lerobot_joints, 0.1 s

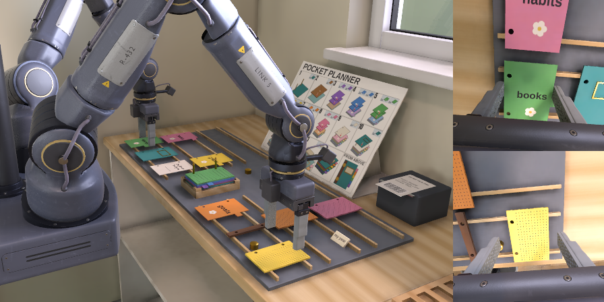R joints 15 29 -10 106 -22 39 -6, 419 -364 69, 0 0 -100, 1 -100 0, 83. L joints 18 34 -10 106 -23 34 -8, 412 377 31, -1 0 -100, 0 -100 0, 69. Torso joints 480. Base. Camera -88 -1059 552, 45 82 -35, 88 -48 1
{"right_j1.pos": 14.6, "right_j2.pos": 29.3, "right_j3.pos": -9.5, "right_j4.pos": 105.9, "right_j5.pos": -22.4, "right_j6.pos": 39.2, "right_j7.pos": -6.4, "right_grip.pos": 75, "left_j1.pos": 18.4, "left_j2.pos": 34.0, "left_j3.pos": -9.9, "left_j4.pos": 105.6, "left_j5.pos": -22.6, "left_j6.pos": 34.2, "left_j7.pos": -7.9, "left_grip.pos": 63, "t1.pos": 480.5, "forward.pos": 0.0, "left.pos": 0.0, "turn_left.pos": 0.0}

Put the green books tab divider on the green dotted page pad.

{"right_j1.pos": 14.6, "right_j2.pos": 29.3, "right_j3.pos": -9.5, "right_j4.pos": 106.0, "right_j5.pos": -22.4, "right_j6.pos": 39.2, "right_j7.pos": -6.4, "right_grip.pos": 75, "left_j1.pos": 16.4, "left_j2.pos": 29.9, "left_j3.pos": -9.6, "left_j4.pos": 106.1, "left_j5.pos": -22.1, "left_j6.pos": 38.3, "left_j7.pos": -7.4, "left_grip.pos": 56, "t1.pos": 480.6, "forward.pos": 0.0, "left.pos": -0.1, "turn_left.pos": 0.0}
